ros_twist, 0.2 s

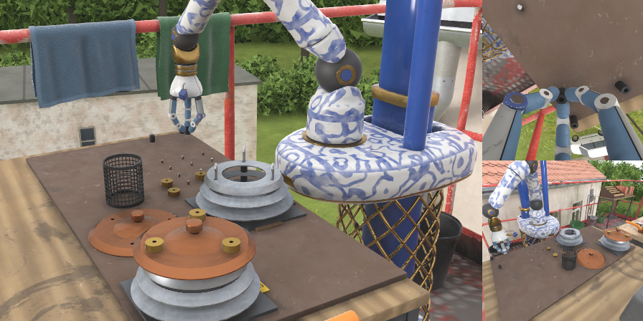R 307 -337 856, 1 0 -100, 50 -87 0, 8, tips 0 -14 146, 10 6 145, -10 6 146. Base. Camera 955 1092 1361, -46 -81 -36, -87 50 0

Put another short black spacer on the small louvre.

twist: {linear: {x: 0.009, y: 0.035, z: 0.011}, angular: {x: 0.00, y: 0.00, z: 0.00}}
gripper: {position: 0.000}
thumb: {thumb_x: 0.000, thumb_y: 0.000, thumb_z: 0.000}
index: {index_x: 0.000, index_y: 0.000, index_z: 0.000}
middle: {middle_x: 0.000, middle_y: 0.000, middle_z: 0.000}
cmd_vel: {linear: {x: 0.000, y: 0.000}, angular: {z: 0.00}}
